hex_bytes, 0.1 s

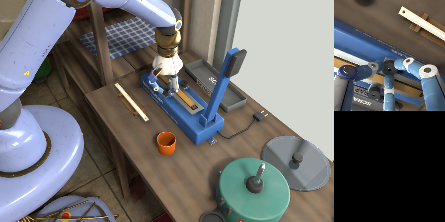R 2 674 734, -1 100 1, -52 -1 86, 20, tips 0 -18 146, 18 8 146, -13 8 145. Base. Camera 1562, 0 73 69, 100 0 0

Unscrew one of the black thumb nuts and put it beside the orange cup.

7FF7F87FE7F97FE537F69800800800800800800800800800800800800
